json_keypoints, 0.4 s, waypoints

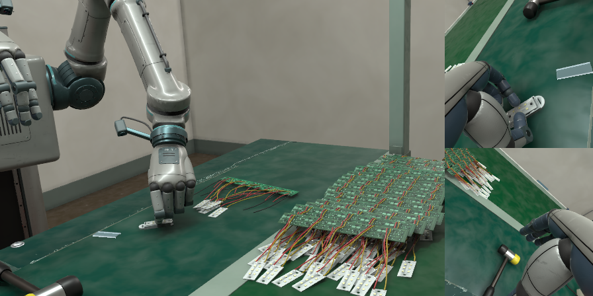R 552 0 230, 0 0 -100, 93 36 0, 93, tips 15 -10 122, 21 103 119, 4 105 123, -13 105 119, -28 101 98. L 537 202 2, -4 -11 -99, -93 36 -1, 0, tips 17 -35 104, 19 -60 105, 7 -33 72, -8 -29 66, -17 -31 59. Camera 1302 -70 331, -86 45 -25, 48 87 -8
{"right": {"points": [552.0, -0.1, 350.3, 499.4, -20.4, 230.2, 604.9, 20.4, 230.4], "thumb": [14.8, -9.8, 122.0], "index": [21.3, 103.4, 119.1], "middle": [3.9, 104.9, 122.9], "ring": [-12.6, 105.4, 119.5], "little": [-28.4, 101.5, 98.4]}, "left": {"points": [541.7, 215.4, 121.2, 528.0, 205.7, 1.9, 546.7, 198.6, 2.0], "thumb": [16.9, -35.0, 104.1], "index": [18.6, -59.9, 104.6], "middle": [6.8, -32.9, 72.2], "ring": [-7.8, -29.3, 66.1], "little": [-16.8, -30.8, 58.7]}}

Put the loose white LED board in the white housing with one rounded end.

{"right": {"points": [552.1, -0.2, 350.2, 499.5, -20.4, 230.1, 605.0, 20.3, 230.3]}, "left": {"points": [540.4, 215.3, 121.2, 526.7, 205.3, 1.9, 546.0, 198.5, 2.0], "thumb": [16.3, -37.7, 101.5], "index": [20.0, -54.0, 102.1], "middle": [6.7, -32.9, 72.2], "ring": [-8.6, -28.8, 64.3], "little": [-15.9, -30.9, 59.6]}}
